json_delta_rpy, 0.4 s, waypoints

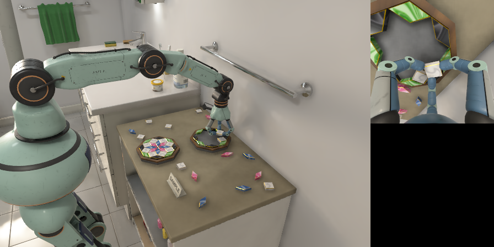R 686 8 29, 1 0 -100, 100 -4 1, 33, tips 0 -25 132, 22 11 132, -22 12 132. Base. Camera 73 -918 732, 37 78 -51, 90 -43 -1

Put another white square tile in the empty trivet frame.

{"arm": {"position": {"x": 3.0, "y": -0.9, "z": -4.2}, "grip": 0.13, "thumb": {"thumb_x": 0.0, "thumb_y": 4.3, "thumb_z": -1.9}, "index": {"index_x": -6.6, "index_y": -3.6, "index_z": -3.7}, "middle": {"middle_x": 6.1, "middle_y": -4.7, "middle_z": -3.3}}, "base": {"forward": 0.0, "left": 0.3, "turn_left": 0.0}}
